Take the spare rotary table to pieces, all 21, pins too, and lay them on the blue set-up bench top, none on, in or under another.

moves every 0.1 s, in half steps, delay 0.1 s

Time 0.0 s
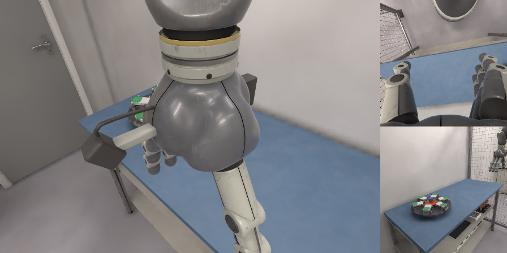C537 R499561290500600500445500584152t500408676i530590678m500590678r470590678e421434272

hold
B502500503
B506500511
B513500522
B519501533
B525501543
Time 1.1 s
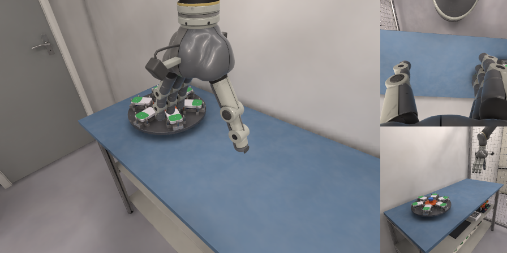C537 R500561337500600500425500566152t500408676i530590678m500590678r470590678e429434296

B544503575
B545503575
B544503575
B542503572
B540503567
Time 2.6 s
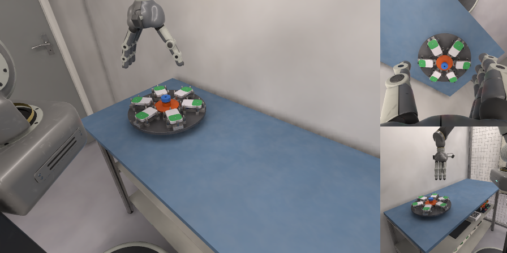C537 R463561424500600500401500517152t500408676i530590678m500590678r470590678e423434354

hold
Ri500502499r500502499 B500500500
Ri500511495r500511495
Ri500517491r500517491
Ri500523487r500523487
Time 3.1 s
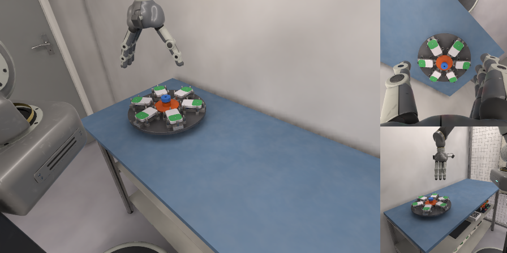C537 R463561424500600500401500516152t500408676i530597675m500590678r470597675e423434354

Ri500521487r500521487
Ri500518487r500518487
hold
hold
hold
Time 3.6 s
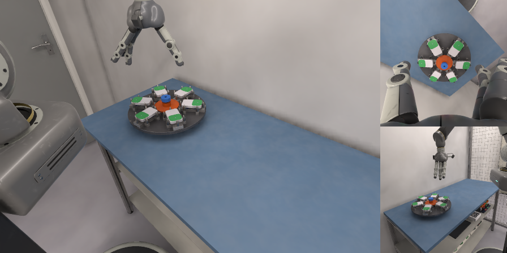C537 R463561424500600500401500516152t500407676i530624658m500590678r470624658e423434354

R500500500500538500500t500508500m500492500
R500500500500574500500t500512500m500488500
R500500500500584500500t500511500m500489500
R498500504500580500500t500509499m500490499
R489500516500554500500t500507499m500489499
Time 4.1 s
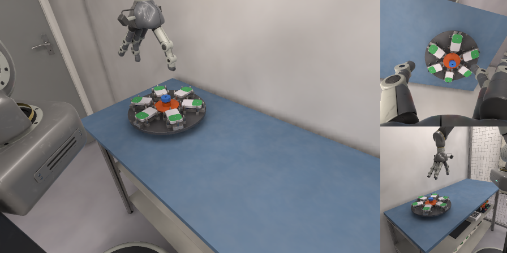C537 R463561424500600500423500564135t500419676i530625657m500577679r470625657e422434355

R475500531500528500500t500507500m500489500
R458500550500522500500t500507500m500488500
R444500566502526500500t500507500m500488500
R437500576502530500500t500508500m500488500
R435504580502532502500t500508499m500488500
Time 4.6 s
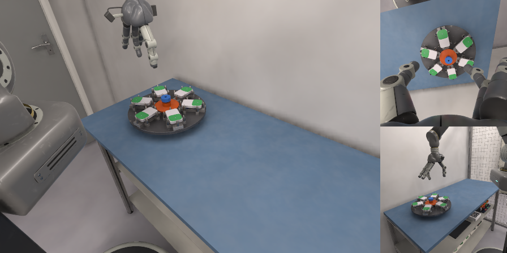C537 R452561437500600500449500586106t500430676i530625657m500559678r470625657e417437361

R439526574502534502500t500509499m500488500e466534555
R446552564502534502500t500509500m500495500
R462578547502534500500t500509500m500496500
R477596531504534500500t500510500
R487606518504534500500t500510500
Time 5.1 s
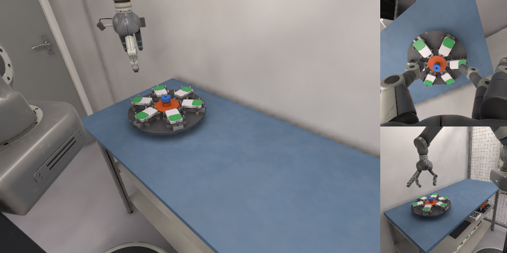C537 R438577456500600501483499599080t500443676i530625657m500547678r470625657e408450381

R492608510504534500500t500503500
R496602504504532500500t500504500i500499501m500490499r500499501
R498594500504530500500t500503500i500500499m500499500r500500499
R500576498504524500500t500506500i500499500m500494500r500499500e493540532
R502554498504516500500t500503500i500501498m500504500r500502498e495530524
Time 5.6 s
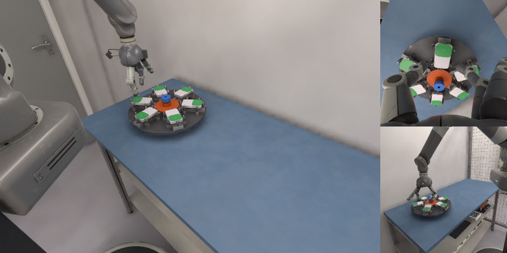C537 R436602457501600502511498599069t500449676i530623659m500542678r470623659e406462392

R502528498502508500500t500502500i500505496e498516512
Ri500505496m500504500r500505496
Ri500505496r500504496
R500500500r500502498
hold
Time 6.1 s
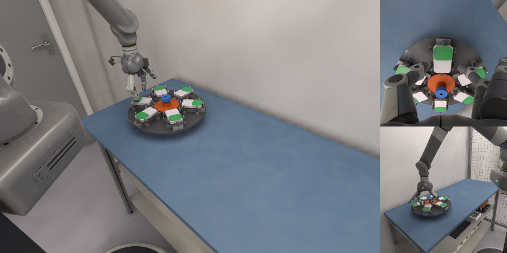C537 R436607457501600503517497599070t500452676i530624657m500545678r470625657e405466395

hold
R500520498t500504500i500501499m500496500
R500540496t500505500m500495500
R502538498t500505500m500495500
R502524500t500505500m500495500
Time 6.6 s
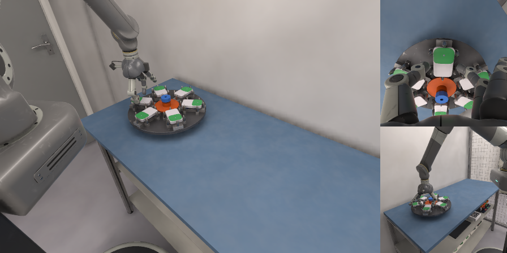C537 R436613457501600503517497599063t500455676i530623659m500541678r470625656e405469397

R500514500t500505500m500495500
R498508500t500505500m500495500
R500504500t500505500m500495500
Rt500505500m500495500
Rt500502500m500498500r500499501
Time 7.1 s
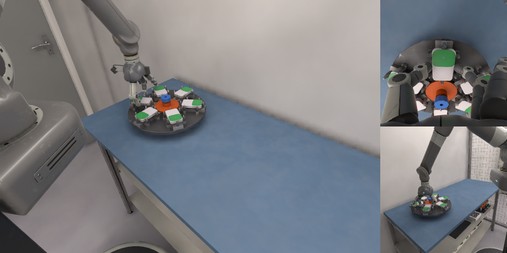C537 R436616457501600503517497599051t500461676i530623659m500536678r470625656e406471399

R500500500t500506499i500499500m500491498r500495504
Rt500510498i500495504m500484496r500493506
Rt500512497i500492506m500482495r500493506
Rt500513497i500494505m500481495r500492506
R500494500i500496503r500492506
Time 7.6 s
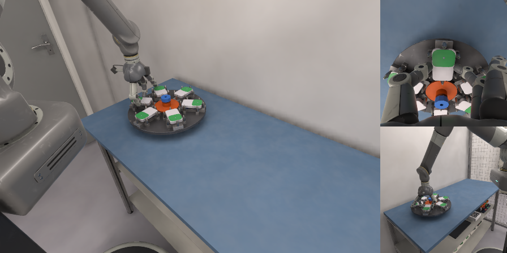C537 R436616457501600503517497599048t500462676i530612667m500534678r470618663e406471399

R500486500i500498501r500492506
R500474500r500492505
R502464498r500492505
R510448496500496500500i500502498r500492505
R524436491500492500500r500492504
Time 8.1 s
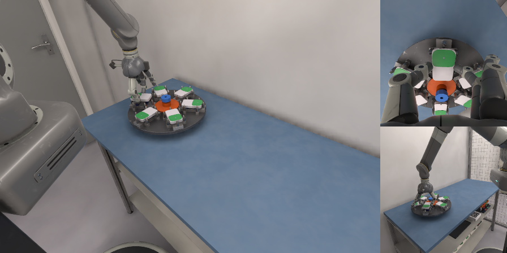C537 R436609457501600503516497599048t500462676i530604673m500534678r470605671e406468396

R557450478500490502500
R587472467500486500500
R601490462498482500500r500496502e560488490
R603498462498482500500e562496494
R601500460500484500500e566498494
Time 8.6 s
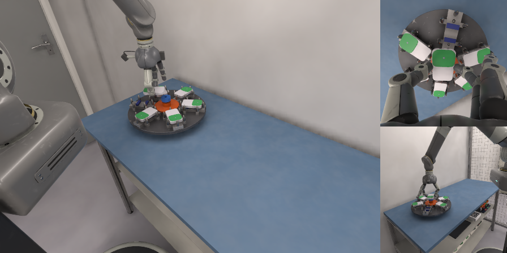C537 R457600449500600504503496600048t500462676i530602674m500534678r470597675e416460390

R601500460500484500500
R603500460500484500500
R603500462500482500500
R601500462500482500500
R601500460500484500500
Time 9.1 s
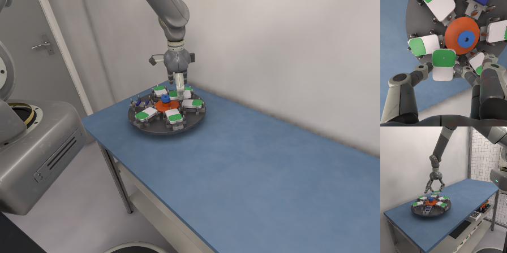C537 R485600438499600504485496599048t500462676i530602674m500534678r470595676e436460387

R601500460500484500500
R603498462500484498500
R601498462500484498500e557518484
R601500460500482500500e559522484
R601502460500482500500e561526482
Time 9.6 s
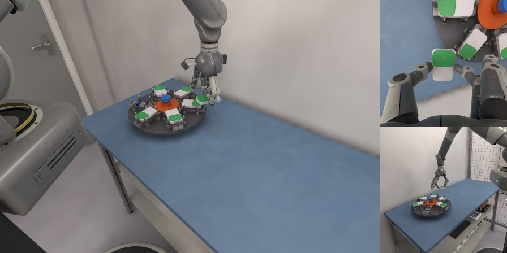C537 R514600427499600503469497595048t500462676i530602674m500534678r470595676e454463382

R603500460500484498500
R601500462500484498500
R601498462502484500500
R601500460502484500500
R601500460500482498500
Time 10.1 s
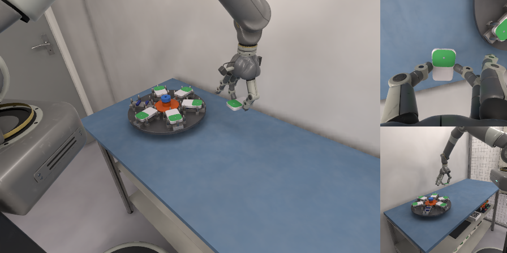C537 R542600416498600503454496589048t500462676i530602674m500534678r470595676e472472376

R601502462500482498500
R599508463500484500500
R589534465500484500500
R573562471502482498500
R547586482502482498500
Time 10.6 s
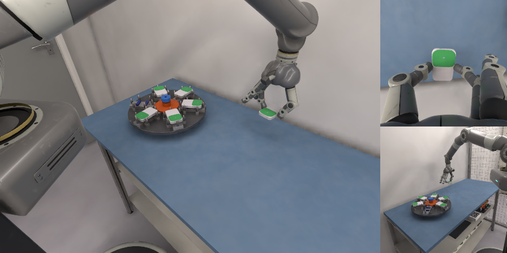C537 R569605406497600502439496579048t500462676i530602674m500534678r470595676e489488368

R528598491500484498500
R514598498500486498500
R506584500502488498500
R500560500502492498500
R498536500
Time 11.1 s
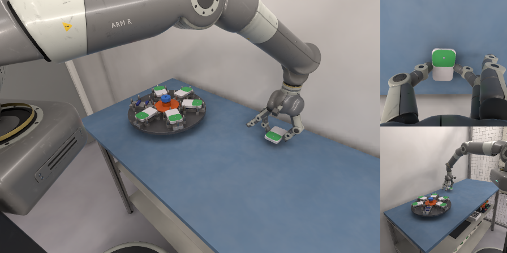C537 R575631403497600502428496569048t500462676i530602674m500534678r470595676e498515365

R500520502
R500512502
hold
hold
Rt500509498i500505497m500486497
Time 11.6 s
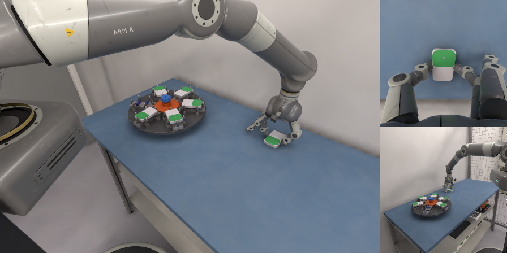C537 R575634404497600502428496569048t500463676i530602674m500534678r470595676e498517365

Rt500503499i500502499m500495499
R500498500t500499500i500501500m500501500
R500496500t500498500i500499500m500502500
R500482500t500497500m500503500e494484504
R498462500t500496500i500497502m500504500e492466504
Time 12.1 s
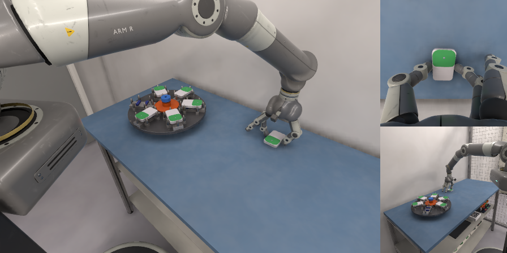C537 R575633404497600502428496569053t500461676i530601674m500537678r470595676e498516365

R496438500t500491500i500510494m500509500r500514492e490448504
R494422500500498500500t500493500i500515490r500519489
R482412505i500515489m500505500r500519488
R466410507498498500500i500508494r500515489
R442424512i500505496r500511491
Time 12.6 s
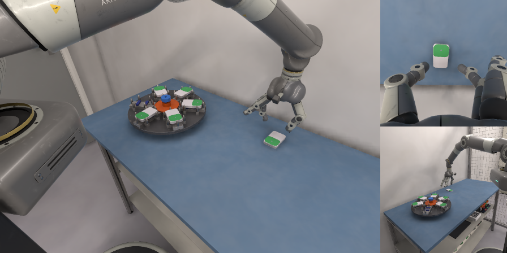C537 R572613404498600503427497569068t500453676i530613666m500545678r470614665e494500366

R420448515i500505496r500508494
R407474517i500505496
R401492521498498502500i500505496r500502499
R399500522i500505496
R401500519498498500500i500505496
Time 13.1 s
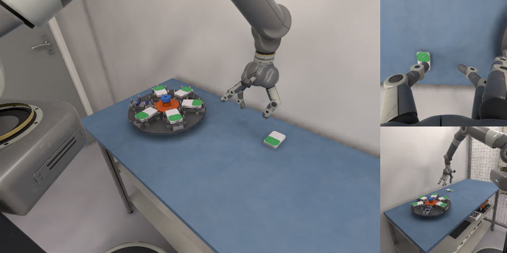C537 R545604410498600502426497568069t500453676i530619662m500545678r470624658e479474370

R401500519i500505496r500501498
R399500520i500505496e445462518
R401500519498498502500r500503497
R401498519r500503497
R401498519498498500500i500502498r500503497
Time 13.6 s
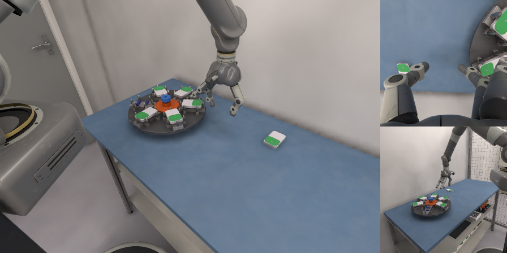C537 R520604415499600501426498567069t500453676i530623658m500545678r470621661e466464374

R401500519r500503497
R399500520500498500500r500503497
R399500520r500503497
R401500519r500503497
R401500519498498500500r500503497e443484516
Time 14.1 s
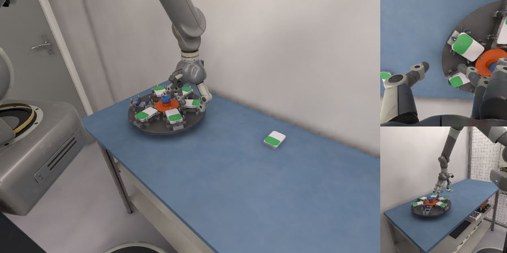C537 R492604420500600501425499566069t500453676i530623659m500545678r470618663e452456376

R401500519r500503497e439486516
R401500521e442488512
R401500519500498500500e444490510
R401500519r500506495e444492508
R407502519r500506495e448496510
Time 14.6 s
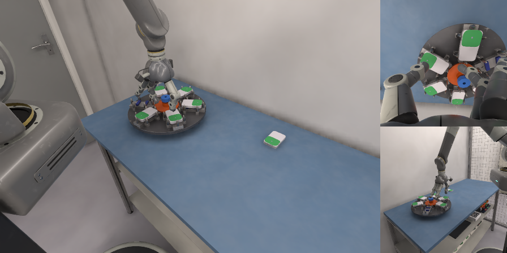C537 R464604426500600501424500565069t500453676i530623659m500545678r470616665e435452380

R417508517498498500500
R438516510r500505496
R462520505500498502500r500505496
R482514503r500505496
Rr500504496
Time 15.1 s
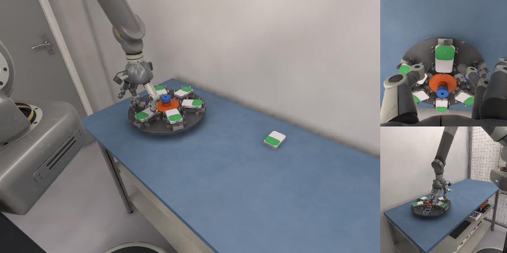C537 R446607429500600500423500564069t500453676i530623659m500545678r470622660e424453383

R498500500
Rr500503497
Rr500505496
hold
R500504500t500504500i500502498m500496500r500502498
R500520502t500505500m500495500
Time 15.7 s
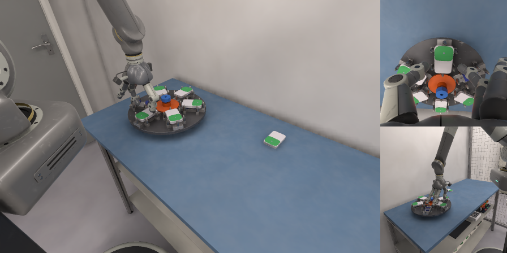C537 R446608429500600500423500564069t500453676i530623659m500545678r470625657e425453384

R500538502t500505500m500495500
R500536500t500505500m500495500
R500524500t500505500m500495500
R500514500t500505500m500495500
R500510500t500505500m500495500
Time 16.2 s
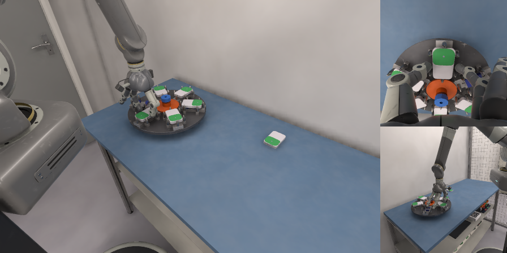C537 R446615430500600500423500564056t500459676i530622659m500538678r470625657e426458388

Rt500505500m500495500
Rt500502499i500502498m500497499
Rt500506499i500499500m500490498r500495504
Rt500510498i500496503m500483496r500493506
Rt500512497i500493505m500482495r500493506
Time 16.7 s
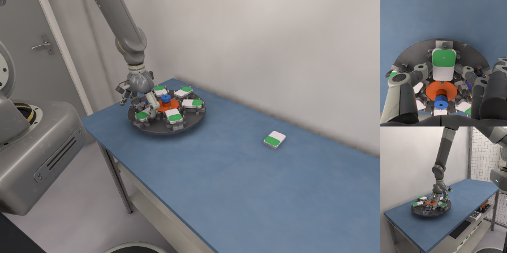C537 R446616430500600500423500564050t500462676i530621661m500535678r470624658e427459389

Rt500513497i500494504m500481495r500492506
R500494500i500496503r500492506
R500486500r500492506
R500476500i500501499r500492505
R500464498r500492505
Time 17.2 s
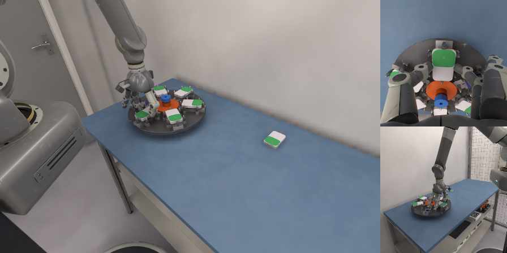C537 R446615430500600500423500564048t500462676i530608671m500534678r470612667e426458388

R502444498r500493504
R510432496r500493504
R545450480
R583476465498502500500r500495502e533486477
R601492458
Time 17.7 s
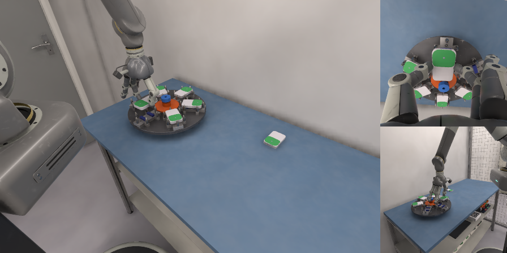C537 R450601428500600501423500564048t500462676i530603673m500534678r470601674e426449379

R601498458500502500500r500497501
R599500459r500497501
R601500458500502498500
R601500458
R599500457498502500500
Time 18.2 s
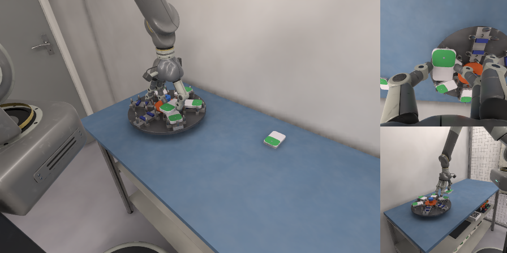C537 R478600416500600500424500565048t500462676i530603673m500534678r470595676e441449374

R599500457500504500500
R601500458e550514486
R601500458
R599500459500502498500
R599500459
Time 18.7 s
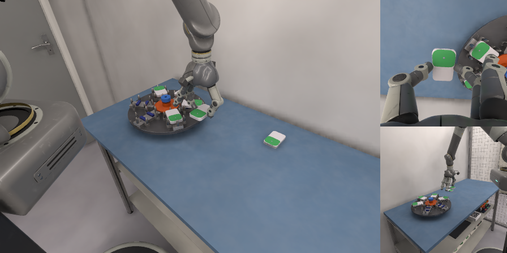C537 R506600404500600500425500566048t500462676i530603673m500534678r470595676e457453369

R599500459
R599500459500502500500
R599500459
R601502458500502498500
R597508459e550540486
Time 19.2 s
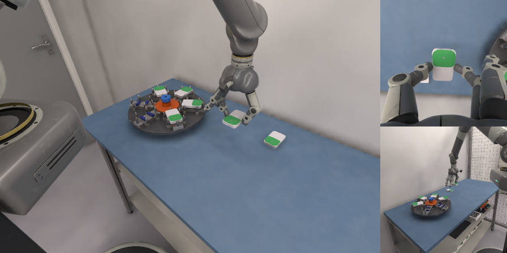C537 R534600392500600500426500567048t500462676i530603673m500534678r470595676e472460363

R583534463500502498500e552552492
R567564472e556566496
R547588480500502498500e552574502
R528598489e544574506
R512594496502502498500e534566507
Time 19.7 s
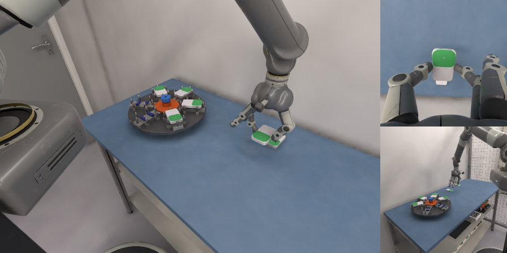C537 R555613383500600499427500569048t500462676i530603673m500534678r470595676e487476361

R504582500
R500560500
R498538500
R498520500
R498510500
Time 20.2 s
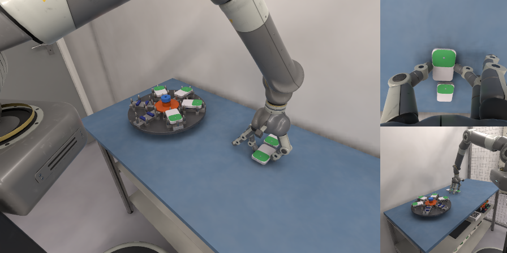C537 R558633382500600500428500569048t500462676i530603673m500534678r470595676e494491362

hold
hold
R498500500
hold
Rt500510498i500504498m500486497
Rt500503499i500501499m500495499
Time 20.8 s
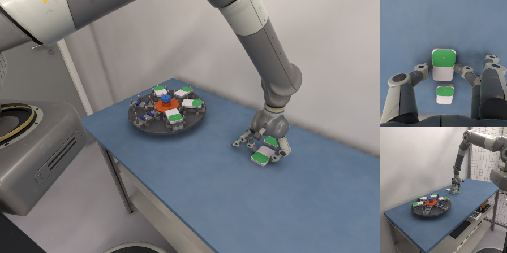C537 R557634382500600500428500569048t500462676i530603673m500534678r470595676e494491362

R500498502t500499500i500499500m500501500
Rt500498500i500499501m500502500
R500494500t500497500m500503500
R500480498t500496500m500504500
R500462500500498500500t500491500i500510493m500509500r500514493
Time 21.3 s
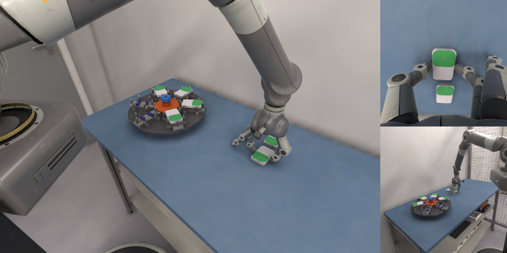C537 R557633382500600500428500569054t500460676i530604673m500537678r470595676e494491362

R496438502500488500500t500493500i500515489r500517491
R488420504498478502500i500514490r500517490
R474414511498474502500i500511491m500502500r500516489
R455420524500470500500i500507494r500513490
R433442534500468500500i500505495
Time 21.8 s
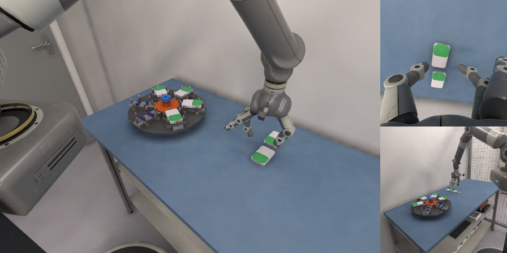C537 R553614384501600500417500556069t500453676i530620661m500545678r470619662e488477359

R417470543498470502500r500503497e453452518
R408490549498470502500r500505496e455466524
R408498549500468502500e459470519
R408500545500468502500r500503497
R408498545500470500500i500501500
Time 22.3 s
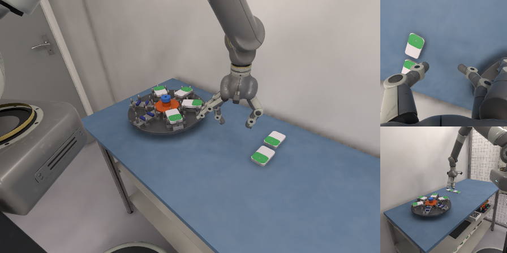C537 R530607396500600500404500528069t500453676i530624657m500545678r470625657e475464363

R406500547500470500500
R406500547498470502500
R408500547498468502500
R408500547500468500500
R408500547500470500500
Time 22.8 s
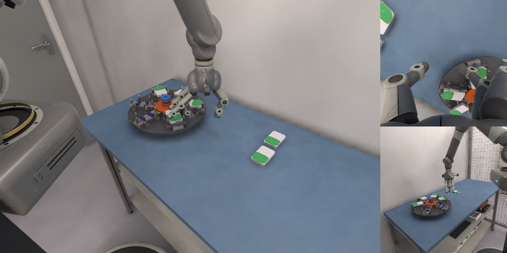C537 R503607410500600500400500497069t500453676i530625657m500545678r470624657e464458368

R410500547500470502500
R414500545500470502500
R421500539500474500500e461496523
R435500530500480500500e467496519
R455500524500486500500e478500513
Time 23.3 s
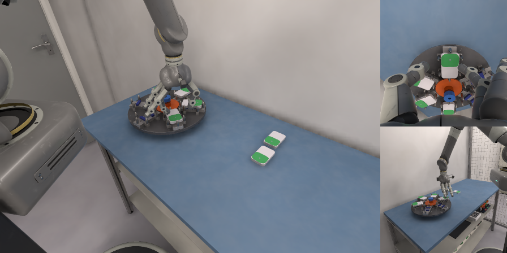C537 R479607422500600500405500470069t500453676i530625657m500545678r470624657e453456374

R478500513500492502500e490500504
R494500504
hold
hold
hold
hold
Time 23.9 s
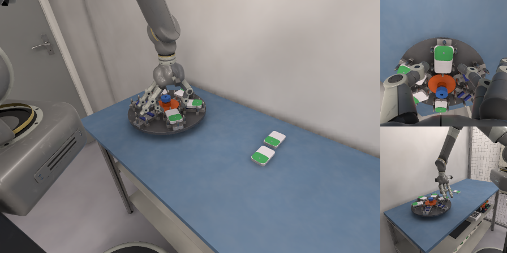C537 R475607424500600500406500466069t500453676i530625657m500545678r470624657e450456376

hold
R500520498t500505500m500495500
R498540498
R500538500t500505500m500495500
R500524502t500505500m500495500
R500514500t500505500m500495500
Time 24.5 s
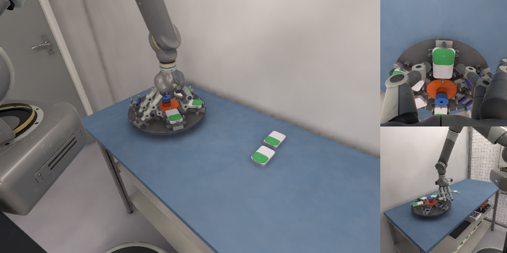C537 R475614424500600499406499466060t500457676i530625657m500540678r470624657e452460379

R500510498t500505500m500495500
Rt500505500m500495500
Rt500505500m500495500
Rt500502500m500496499
Rt500506498i500497503m500489497r500495505
Rt500511497i500492506m500482495r500493506
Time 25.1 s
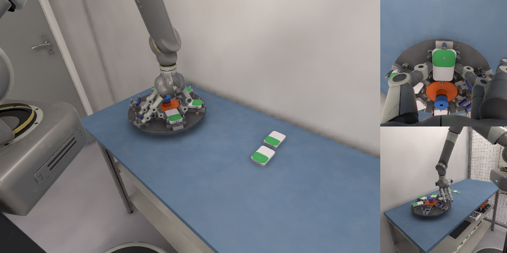C537 R475616424500600500406500466050t500462676i530625657m500535678r470624657e453461380

Rt500512497i500492507m500482495r500493506
R500494500t500512497i500492506m500482495r500492506
R500486500i500492506r500492506
R500476500i500492506r500492506
R498464500i500492505r500492505
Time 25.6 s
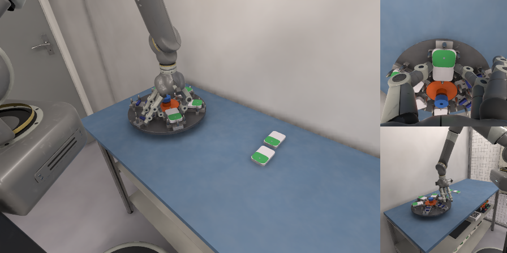C537 R475615424500600500406500466048t500463675i530614666m500534678r470614666e453460380

R492446506500496500500i500493505r500492505
R478436513500494500500
R449450530500492500500i500496502r500494503
R422472547500488500500i500502499
R408488557498486500500i500502498r500496502
